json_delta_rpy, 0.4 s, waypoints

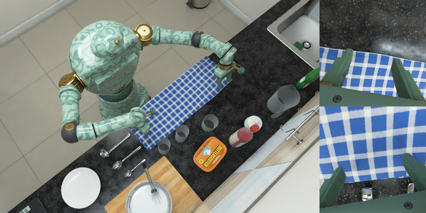R 498 -94 44, -1 1 -100, 99 14 0, 88. L 613 395 130, 34 -10 -93, -2 -99 10, 60. Camera 807 -209 1280, -26 21 -94, 64 77 -1

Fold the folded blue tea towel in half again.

{"right": {"position": {"x": -17.7, "y": 62.5, "z": 11.2}, "rotation": {"roll": 0.1, "pitch": -0.3, "yaw": 17.3}, "grip": 0.69}, "left": {"position": {"x": -4.2, "y": -46.1, "z": -11.3}, "rotation": {"roll": 2.6, "pitch": 9.2, "yaw": -0.2}}}
